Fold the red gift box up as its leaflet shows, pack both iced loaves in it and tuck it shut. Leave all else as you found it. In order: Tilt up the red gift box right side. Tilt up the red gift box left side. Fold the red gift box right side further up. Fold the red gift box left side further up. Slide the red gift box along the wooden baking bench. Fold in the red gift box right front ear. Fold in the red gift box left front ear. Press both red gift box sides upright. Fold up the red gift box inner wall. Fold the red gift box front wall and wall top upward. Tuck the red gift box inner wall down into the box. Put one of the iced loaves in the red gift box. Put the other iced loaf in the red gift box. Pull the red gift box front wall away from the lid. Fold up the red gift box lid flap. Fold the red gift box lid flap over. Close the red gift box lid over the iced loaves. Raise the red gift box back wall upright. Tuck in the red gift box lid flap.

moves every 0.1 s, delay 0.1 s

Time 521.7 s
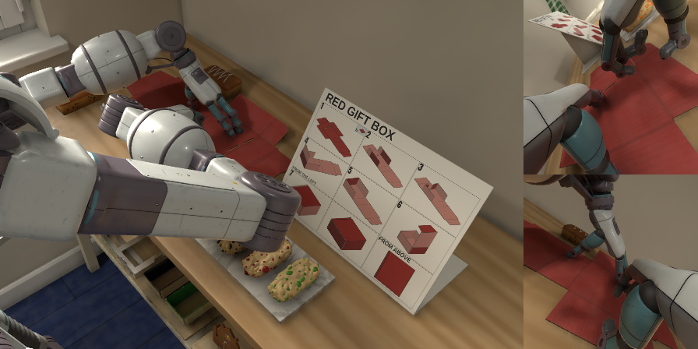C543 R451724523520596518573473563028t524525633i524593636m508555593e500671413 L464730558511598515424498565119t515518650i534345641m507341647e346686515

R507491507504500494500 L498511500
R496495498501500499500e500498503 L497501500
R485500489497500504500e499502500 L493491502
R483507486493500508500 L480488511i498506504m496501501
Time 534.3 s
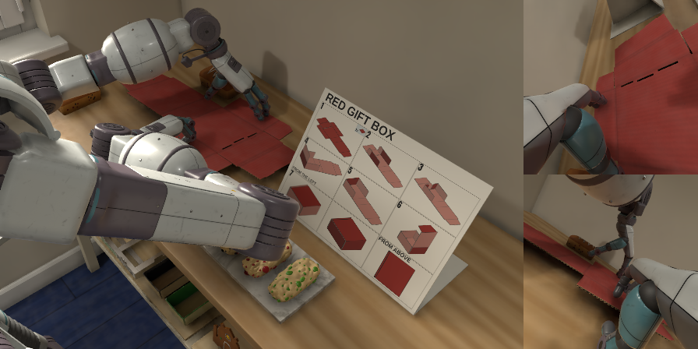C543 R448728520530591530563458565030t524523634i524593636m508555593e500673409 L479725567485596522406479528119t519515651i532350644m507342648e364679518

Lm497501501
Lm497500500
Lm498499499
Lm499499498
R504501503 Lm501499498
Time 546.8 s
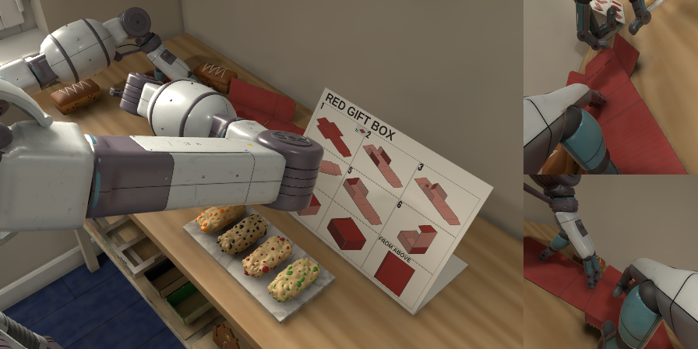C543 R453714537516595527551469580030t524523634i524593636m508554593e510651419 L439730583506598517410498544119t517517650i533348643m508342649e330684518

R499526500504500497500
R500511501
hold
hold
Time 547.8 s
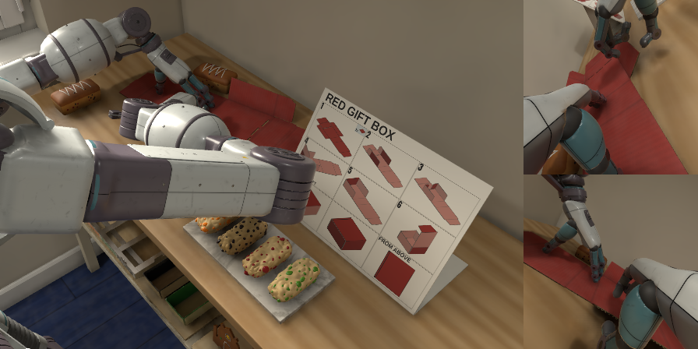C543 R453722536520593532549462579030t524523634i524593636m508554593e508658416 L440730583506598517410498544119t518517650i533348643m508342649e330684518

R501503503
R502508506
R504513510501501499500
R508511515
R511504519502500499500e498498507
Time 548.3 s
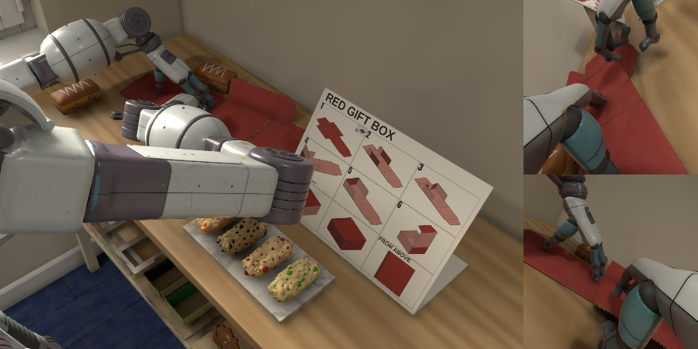C543 R453725538521592532549462578030t524523634i524593636m508554593e506659417 L440730583506598517410498544119t517517650i533348643m508342649e330684518

R511493518
R509488514
R509485514501500500500
R510487516501500499500
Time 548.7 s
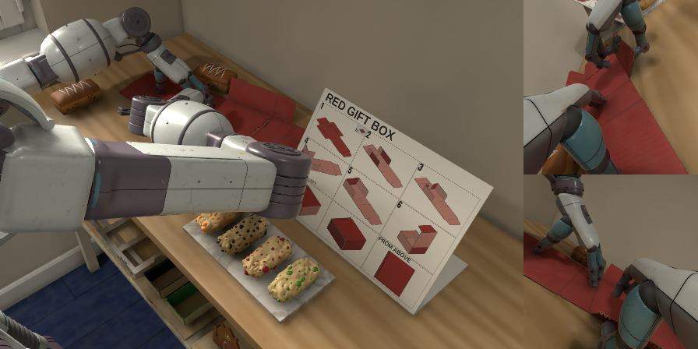C543 R457723544522592534549460577031t524523635i524593636m508554593e506657420 L440730583506598517410498544119t517517650i533348643m508342649e330684518

R511491517501500499500e500492507
R511494518t499501500e500492508
R512498519499500501500e499493508
R513502520498500501500e497494509
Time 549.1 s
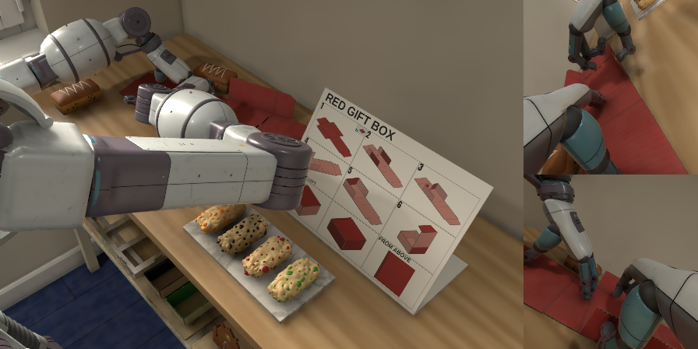C543 R461718550523591535549458577031t525522635i524593636m508554593e506654422 L440730583506598517410498544119t517517650i533348643m508342649e330684518

R514505521497500502500t499502499e496495510
R513509520496500503500e495496510
R511513517496500503500e495498509
R510513515497500503500t500501499
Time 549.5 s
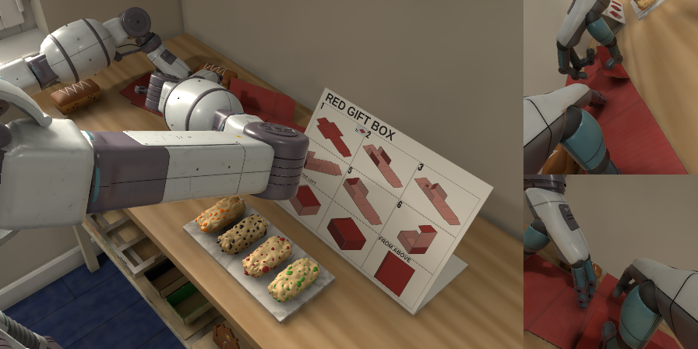C543 R466719558520593531550463578030t523523635i524593636m508554593e505652426 L440730583506598517410498544119t517517650i533348643m508342649e330684518

R508514513497500502500
R508513511498500501500
R505506508t501500501
R504496505500500500500t502500502
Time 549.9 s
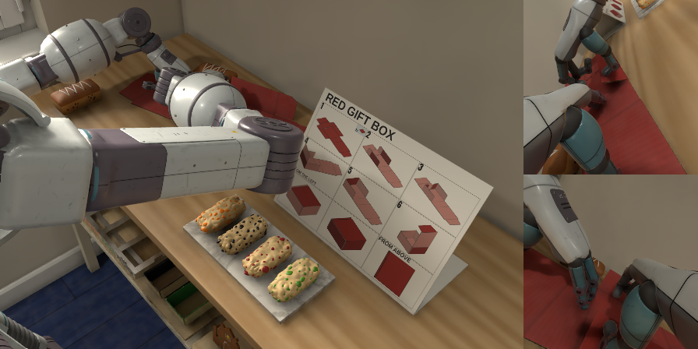C543 R468722562517595527551468580029t522524633i524593636m508554593e503651429 L440730583506598517410498543119t516517650i533348643m504342649e330684518

R502482503t503500502e507489500
R502470500e510483499
R503463497e512480496
R506463496t501500501e513481495
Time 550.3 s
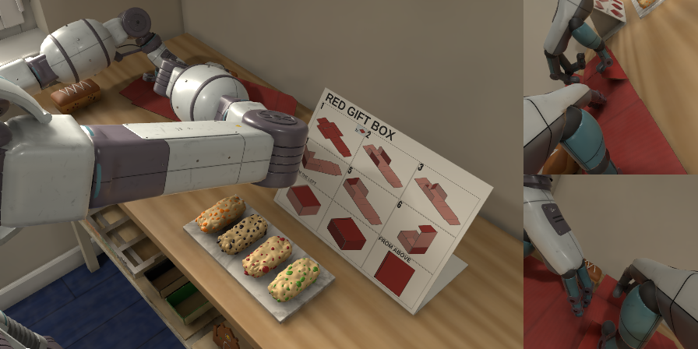C543 R469715562517595527551468580030t524524635i524593636m508554593e505647429 L440730583506598517410498543119t517517650i533348643m505342649e330684518

R505476498t500499500e509487497
R503493500t499499500
hold
hold
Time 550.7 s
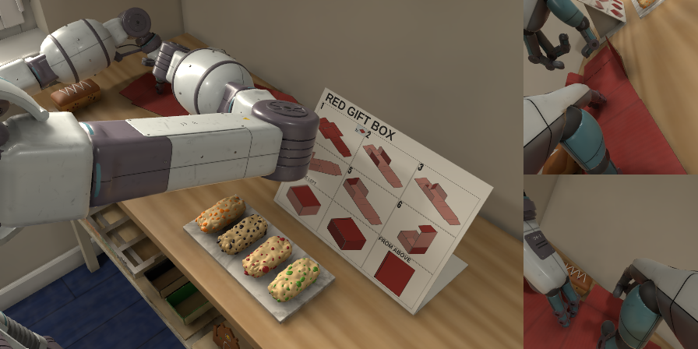C543 R470704560517595527551468580030t525523635i524593636m508554593e509642428 L440730583506598517410498543119t517517650i533348643m505342649e330684518

hold
hold
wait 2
R500501501
hold
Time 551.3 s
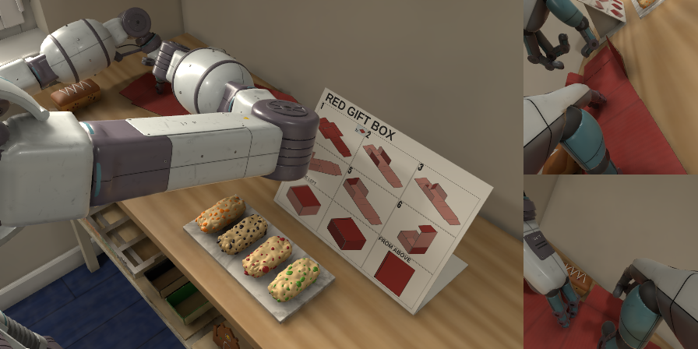C543 R470704560518595527551467580030t524523635i524593636m508554593e509642428 L440730583506598517410498543119t517517650i533348643m505342649e330684518

hold
hold
R486505484501499499500
R472509466502498499500e505512483
R469517462503498498500e503517482
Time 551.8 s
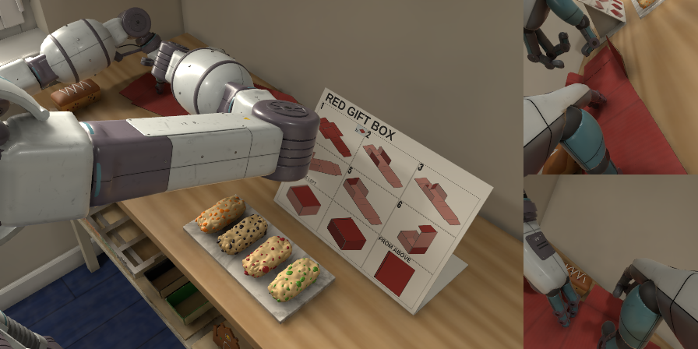C543 R468704558518594528550467580030t524523635i524593636m508554593e509643426 L440730583506598517410498543119t517517650i533348643m505342649e330684518

R477522472504499498500e500518486
R486532485503499498500e495521491
R497534497502499498500e493519495
R505524509502500499500e494511501
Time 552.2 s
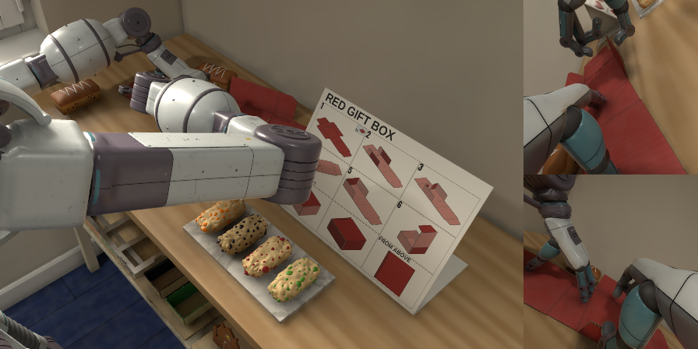C543 R458712546520592533547461579031t524523635i524593636m508554593e509650420 L440730583506598517410498543119t516517650i533348643m505342649e330684518

R509511516502500499500
R512501520
R513497521
R513499522499500501500e497493510
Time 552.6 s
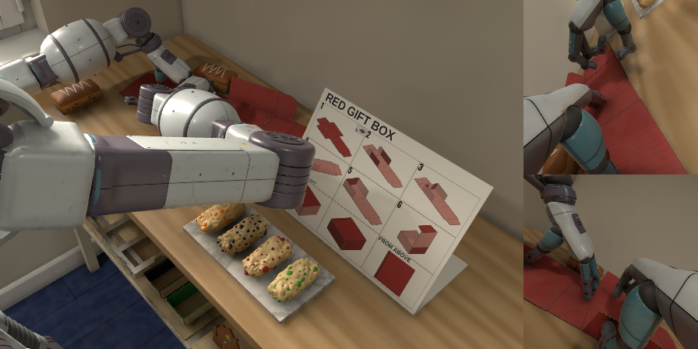C543 R461718551522591536546458578031t524523635i524593636m508554593e507653422 L440730583506598517410498543119t517517650i533348643m505342649e330684518

R513502522498500501500e496493511
R513506521497500502500t500501499e495495511
R512511520496500503500e494497511
R511513518496500503500e494498511
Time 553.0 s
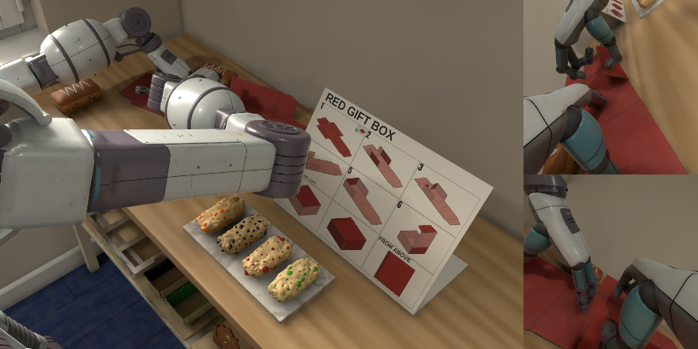C543 R466718559520592533547461579031t524522635i524593636m508554593e505651426 L440730583506598517410498543119t517517650i533348643m505342649e330684518

R510514516496500502500t500501500
R508515513496500502500
R509516512497500502500
R506509509
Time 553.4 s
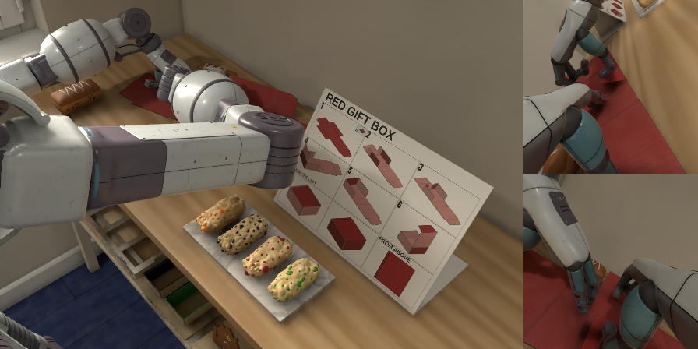C543 R469721564517595527548468581030t523523633i524593636m508554593e503649430 L440730583506598518410498543119t516517650i533348643m503342649e330684518

R504499505t502500502 Li500502501m505500498
R502483502t502500503e507489500 Lm508499497
R501469500t502500502e510481499 Li500503502m511499497
R503458496500500500500e514477495 Li500505503m512502500
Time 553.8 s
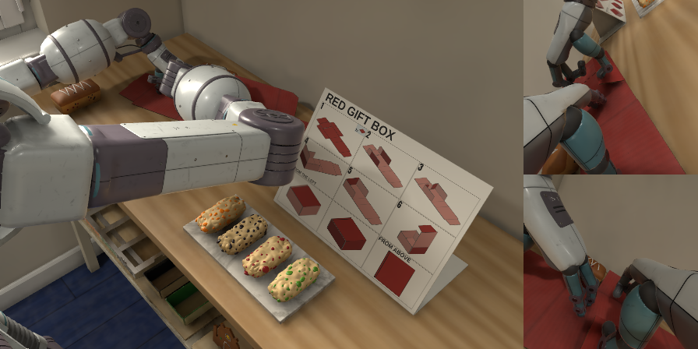C543 R470719565515595526549470582030t524523635i524593636m508554593e504648431 L440731583505598518410497543119t515518650i532348643m504340646e330684518

R505458492e515478492 Li500508505m506506504
R505473495t499500499e510485495 Li500510505m499507506
hold
R500503501 Li501501501m491503503
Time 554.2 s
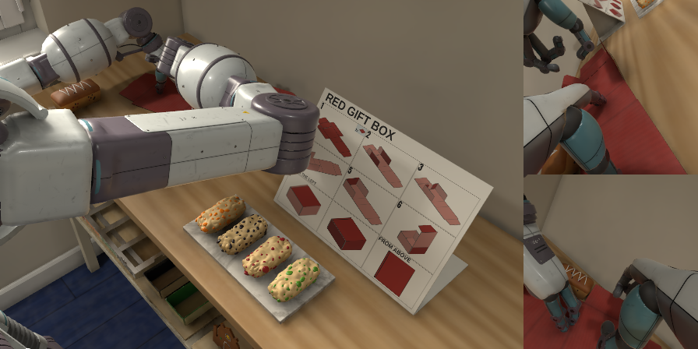C543 R471703563516595527549469582030t525523635i524593636m508554593e509639429 L440730583505598517410497544119t516518650i532350644m512340646e330684518

Li502500500m488504502
Li503501501m489506503
Rt501500500i500501500 Li505501501m489509503
Rt520510504i499512504m500500509 Li506504502m491510503
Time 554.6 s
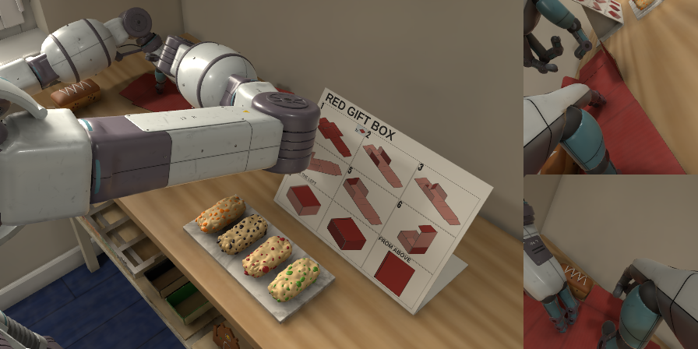C543 R471703562516595526549470582030t524523635i524593636m508554593e509639429 L439731583505598517411497545119t516518650i531350644m505340647e330684518

Rt549534499i501540507m498517542 Li508504503m495510504
Rt561559484i507567494m497573560
Rt543575465i512566481m498626527
Rt504574456i510538481m500611494
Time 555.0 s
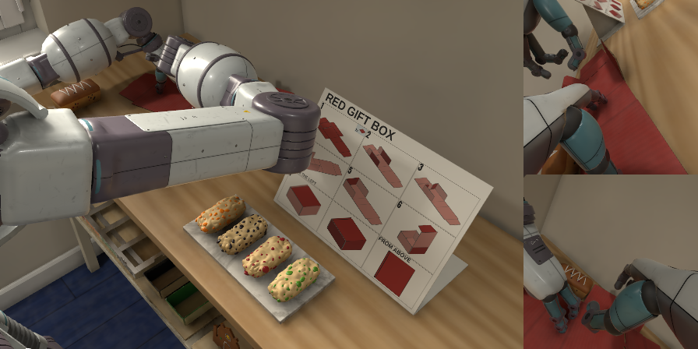C543 R471703563516595526549470582031t572552636i525634643m506573638e509639429 L440730583506598517410498544119t517518650i534350644m498343648e330684518

Rt484551468i507515488
Rt493520484i504505494m501514488
Rt497500502i503498502m500488508
Rt495488515i503484515m500428523
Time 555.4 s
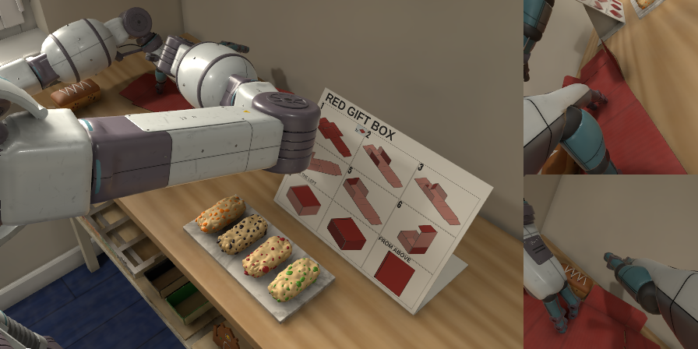C543 R471703562515595526549470582033t579625592i537674623m506683633e509639429 L440730583506598517410498544119t517518650i535350644m498343648e330684518

Rt482482522i503474521m501378490
Rt471477519i502472519m502389439
Rt472485511m502440431
Rt483492503i500490505
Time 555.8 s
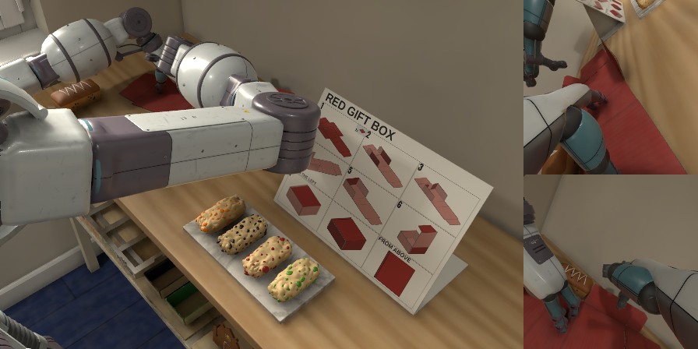C543 R471703562515595526549470582000t563607614i540650642m507561626e509639429 L440730583506598517410498544119t517518650i535350644m498343648e330684518

Rt493496501i500492504m500499490
Rt497496500m500501493
Rt499496501 L498512499
Rt499498500 L498502499
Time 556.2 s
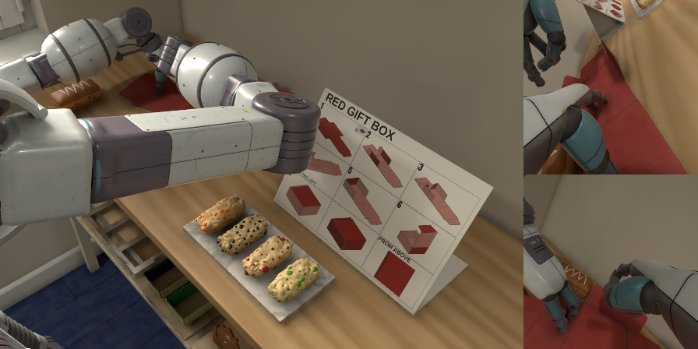C543 R471703562516595526549470582000t545598617i540637649m508549584e509639429 L440730583506598517410498544119t517518650i535350644m498343648e330684518

L501493497500500503500
R500500501 L513491490500498502500i495500500m511496499
L524494482500496500500i490498498m511492496
L524503480500496500500i494498498m508493497
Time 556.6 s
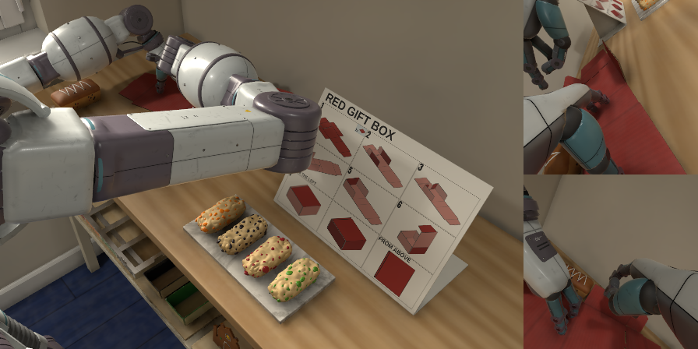C543 R471703563516595526549470582000t544596617i540636650m508550581e510639429 L441728582504599517410496543119t519515651i537353646m500348651e331684519

R501504498499499500500 L517511486500497500500i500499499m500499499
R503502496497496501500 L508515494i502500500
R506501493494493503500 L501517497i501501501
R507500490492491504500 L493512498500502500500i501501501
